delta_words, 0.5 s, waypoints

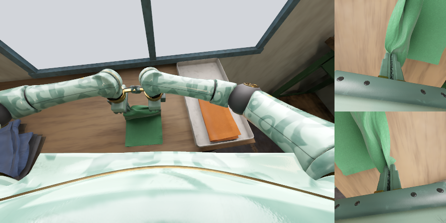R -54 531 282, -2 100 8, -6 -8 100, 3. L -190 530 271, 2 100 7, 5 7 -100, 3. Base. Head 0 64. Camera 1403, 0 90 43, 100 0 0

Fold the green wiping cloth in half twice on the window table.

R up 2 near 4 tipaway 0 close 3 L up 2 near 4 tipaway 0 close 3 B445497500
